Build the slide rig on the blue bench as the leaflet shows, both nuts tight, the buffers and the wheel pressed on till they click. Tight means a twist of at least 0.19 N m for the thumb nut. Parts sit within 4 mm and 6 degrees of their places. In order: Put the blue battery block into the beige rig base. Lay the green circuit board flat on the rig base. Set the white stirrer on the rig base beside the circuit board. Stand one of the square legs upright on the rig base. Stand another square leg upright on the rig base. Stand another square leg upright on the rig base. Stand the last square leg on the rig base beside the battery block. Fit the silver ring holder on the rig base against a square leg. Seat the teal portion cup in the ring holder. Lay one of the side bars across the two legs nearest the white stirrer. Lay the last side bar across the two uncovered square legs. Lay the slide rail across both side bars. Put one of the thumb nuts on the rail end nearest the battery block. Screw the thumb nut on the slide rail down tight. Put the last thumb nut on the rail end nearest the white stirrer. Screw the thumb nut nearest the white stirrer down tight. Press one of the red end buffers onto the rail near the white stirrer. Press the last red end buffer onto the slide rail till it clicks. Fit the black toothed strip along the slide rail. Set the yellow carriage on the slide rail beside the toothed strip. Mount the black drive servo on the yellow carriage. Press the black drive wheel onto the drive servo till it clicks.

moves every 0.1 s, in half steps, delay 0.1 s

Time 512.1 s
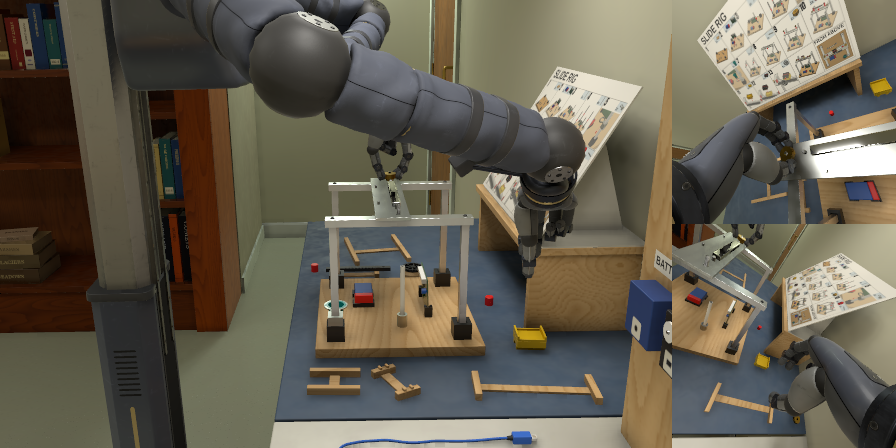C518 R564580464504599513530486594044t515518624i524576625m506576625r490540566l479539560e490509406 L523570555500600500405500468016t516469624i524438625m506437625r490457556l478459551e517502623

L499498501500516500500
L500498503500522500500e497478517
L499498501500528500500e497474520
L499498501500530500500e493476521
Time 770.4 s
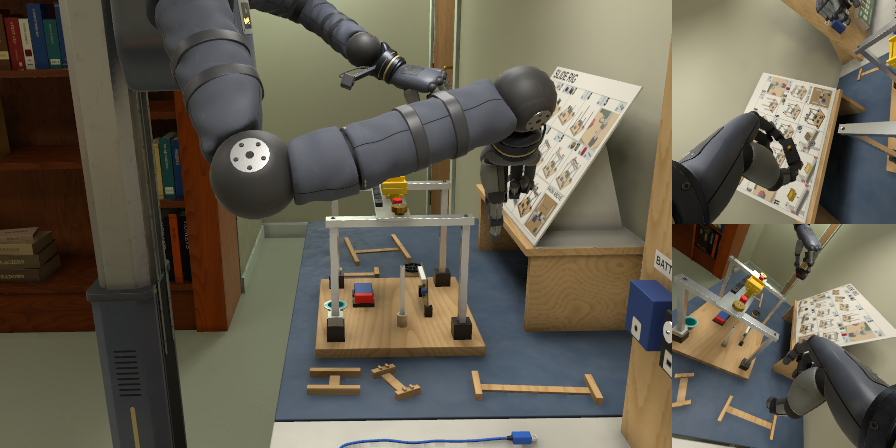C518 R552566467503599513516486598037t515510624i515582625m506543574r490540566l478539560e476538420 L550550573552585504441533573021t516478624i516429625m506455563r490457556l478458551e480492659

L477502458515516484500
L480502458515516484500e529514481
L478502456515516484500e532514478
L478502454514516486500e532518478
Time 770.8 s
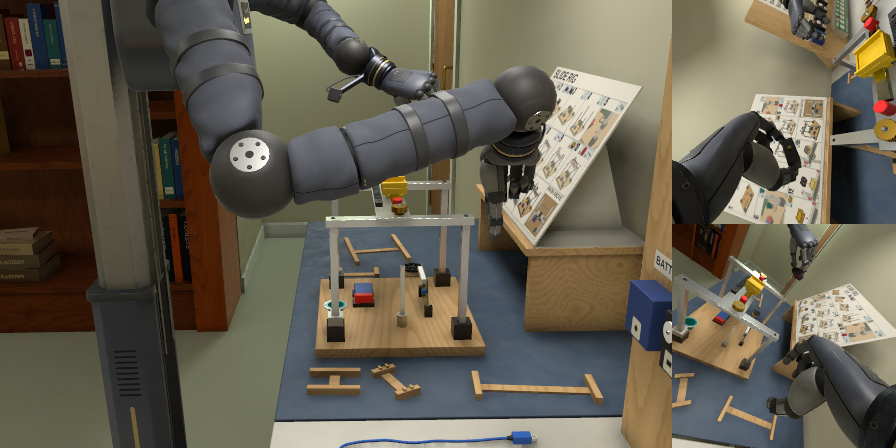C518 R552566467503599513516486598037t515510624i515582625m506543574r490540566l478539560e476537420 L546550564563577506454530584021t516478624i516429625m506455563r490457556l478458551e486495655

L478504454514514486500e534522474
L481504454515514484500
L478504454515516484500
L473504457515516484500
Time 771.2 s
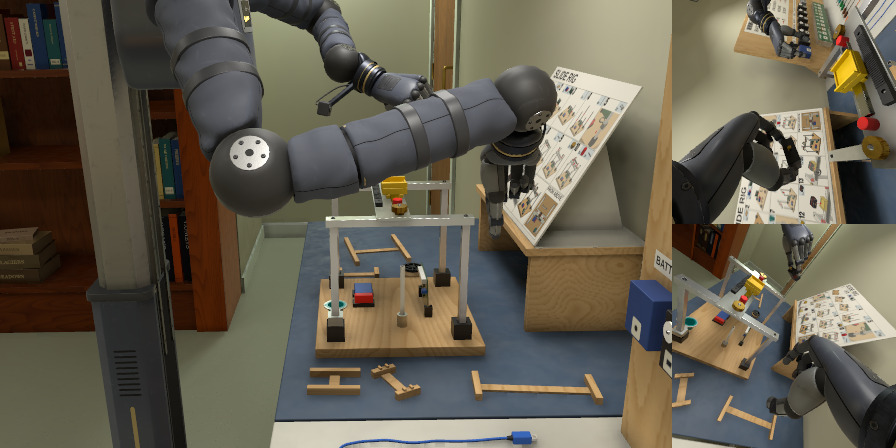C518 R552566467503599513516486598037t515510624i515582625m506543574r490540566l478539560e476537420 L542551554572569507467525591021t516478624i516429625m506455563r490457556l478458551e494500649

L468506458514516486500
L463510458514516486500
L458510457515516484500e529530461
L457512455515516484500e531532457
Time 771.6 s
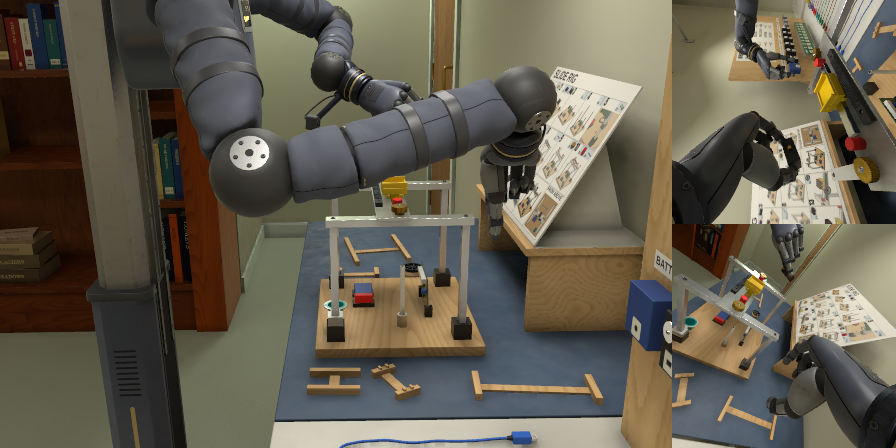C518 R552566467503599513516486598037t515510624i515582625m506543574r490540566l478539560e476538420 L535552544580559505481517597021t516478624i516429625m506455563r490457556l478458551e500507642

L461514457515516484500e526532456
L463514458514514486500e521532456
L463514458514514486500e521532453
L463516458514514486500e519532452
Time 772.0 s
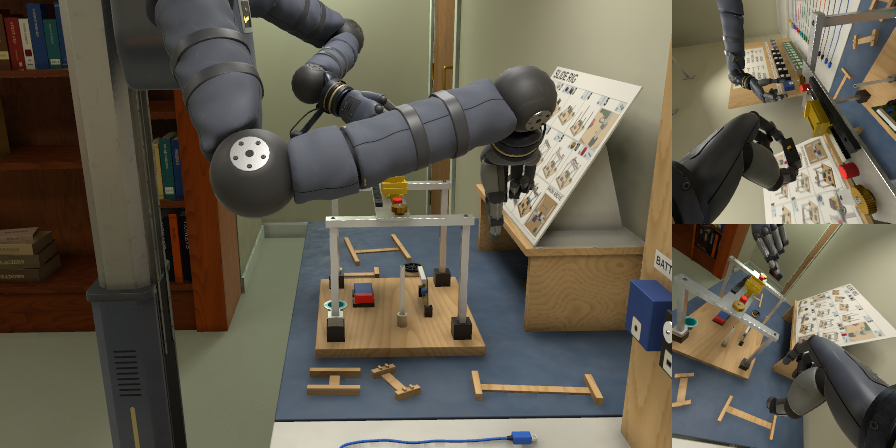C518 R552566467503599513516486598037t515510624i515582625m506543574r490540566l478539560e476537420 L527555534587549502494507600021t516478624i516429625m506455563r490457556l478458551e505514632

L473520468511512489500e512528462
L484524479506506494500e505522474
L493522487501502499500
L494518494
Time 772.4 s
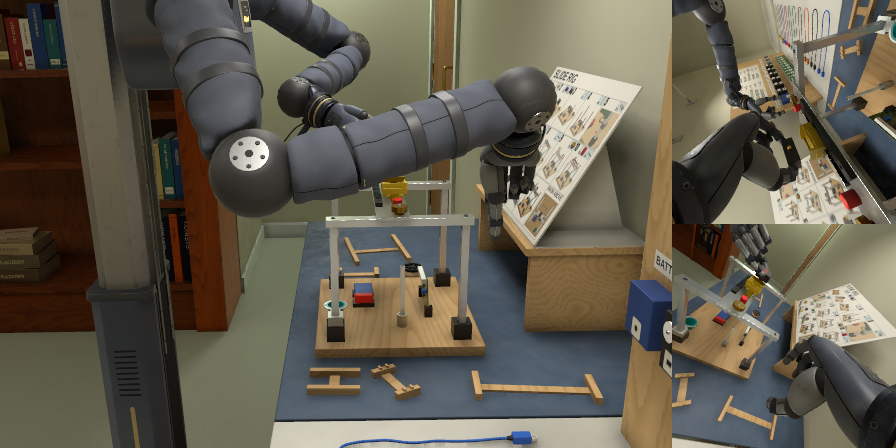C518 R552566467503599513516486598037t515510624i515582625m506543574r490540566l478539560e476537420 L522559528590543499501501600021t516478624i516429625m506455563r490457556l478458551e507519625

hold
hold
L500500500
hold
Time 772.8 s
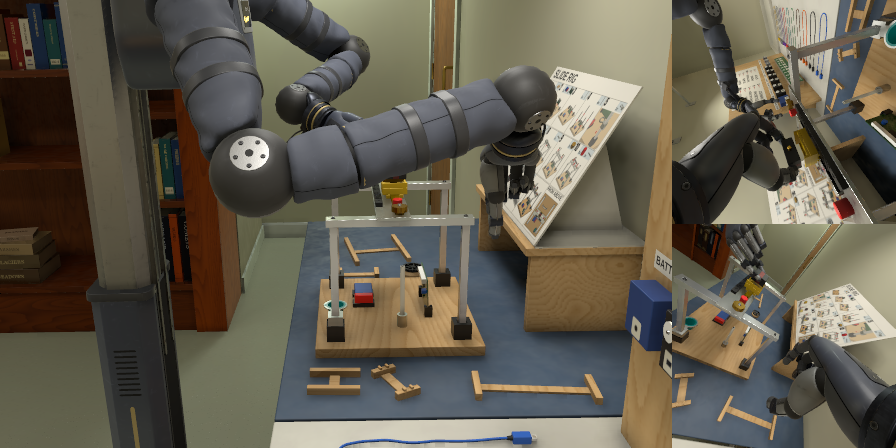C518 R552566467503599513516486598037t515510624i515582625m506543574r490540566l478539560e476537420 L521561527590543499501501600021t516478624i516429625m506455563r490457556l478458551e506520625

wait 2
L499500499
L500500497
L500502497
L499502499501502501500
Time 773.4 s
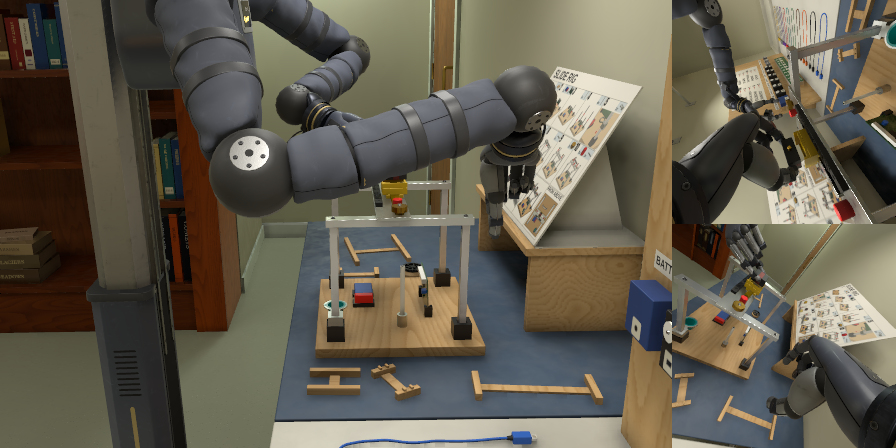C518 R552566467503599513516486598037t515510624i515582625m506543574r490540566l478539560e476537420 L522561527590543499501501600021t516478624i516429625m506455563r490457556l478458551e506520625

L499502499
L500502500
L499502499
hold
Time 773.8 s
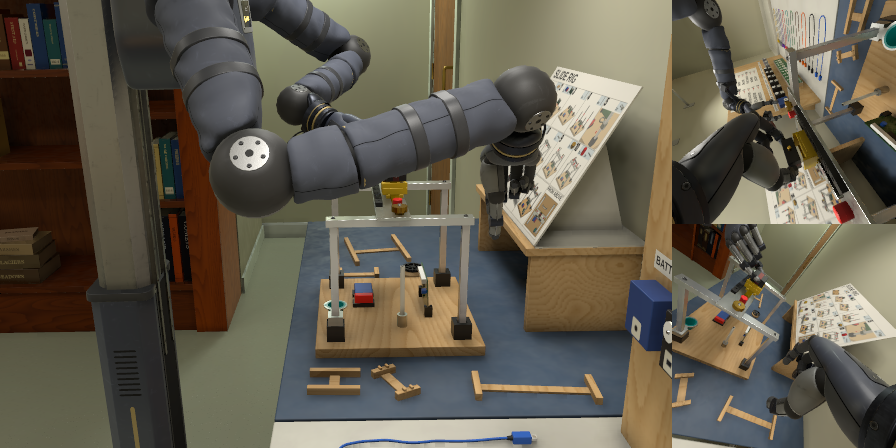C518 R552566467503599513516486598037t515510624i515582625m506543574r490540566l478539560e476537420 L521562527590544498502500600021t516478624i516429625m506455563r490457556l478458551e506520624

hold
hold
L499502501
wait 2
L499500501t502483497
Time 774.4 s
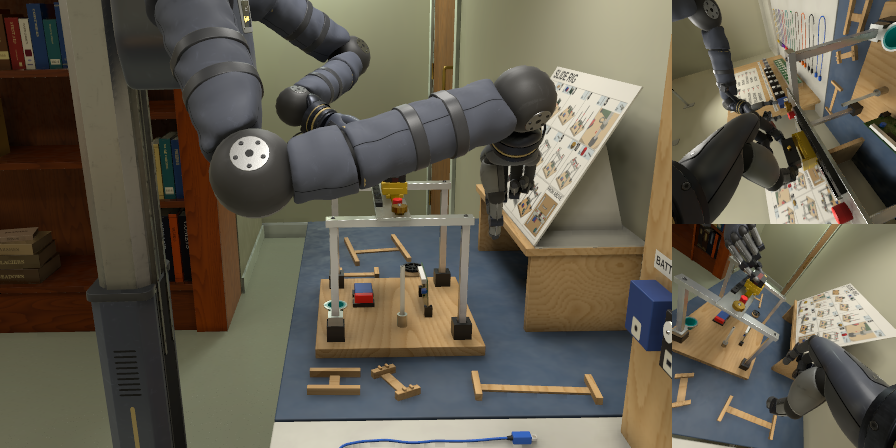C518 R552566467503599513516486598037t515510624i515582625m506543574r490540566l478539560e476537420 L521562527590544498502500600021t516478624i516429625m506455563r490457556l478458551e506520624

hold
L499500501
L499500501
L497500503
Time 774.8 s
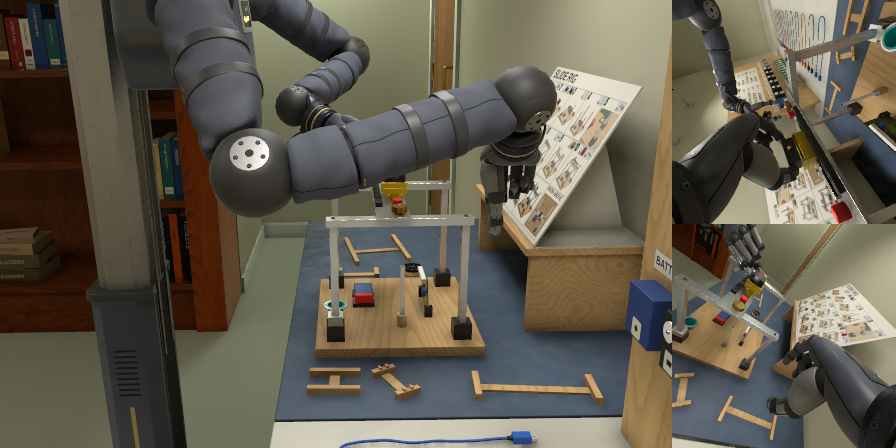C518 R552566467503599513516486598037t515510624i515582625m506543574r490540566l478539560e476537420 L521562527590544498502500600021t516478625i516429625m506455563r490457556l478458551e506520625

hold
hold
L500500500
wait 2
L500500500
L501502499
hold
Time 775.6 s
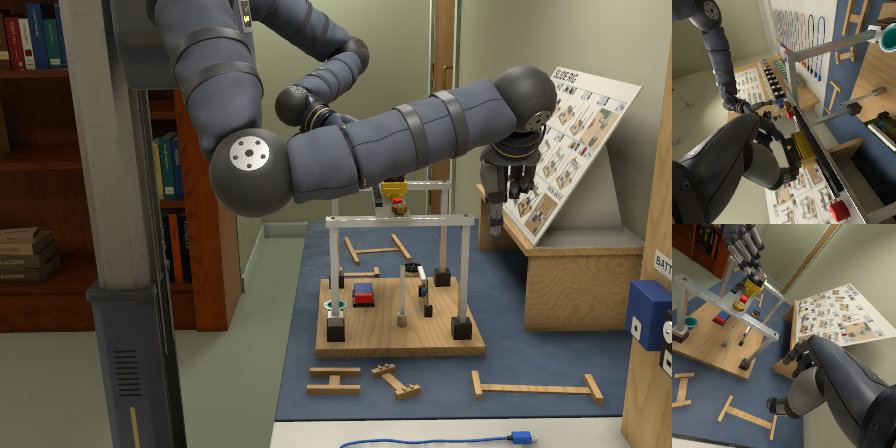C518 R552566467503599513516486598037t515510624i515582625m506543574r490540566l478539560e476537420 L521562527590544498502500600021t516478625i516429625m506455563r490457556l478458551e506521625

L499502499
L497502500
L499502501
hold
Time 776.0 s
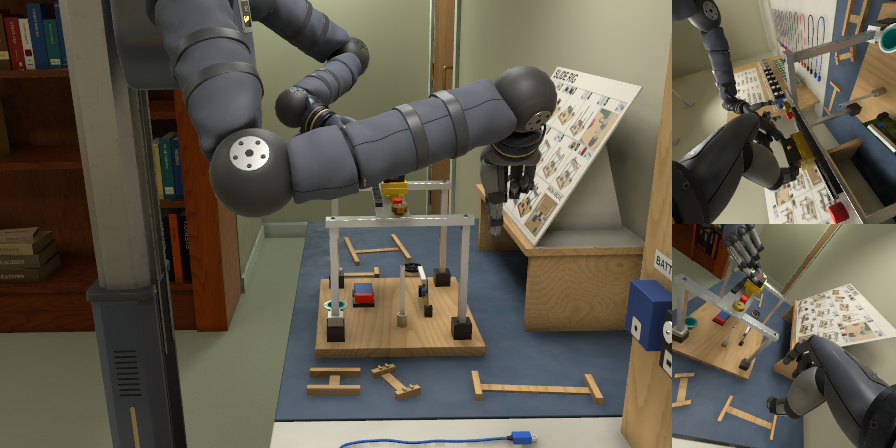C518 R552566467503599513516486598037t515510624i515582625m506543574r490540566l478539560e476537420 L521563527590544498502500600021t516478625i516429625m506455563r490457556l478458551e506521625

L501502501
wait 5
L500500500
hold
L501502499
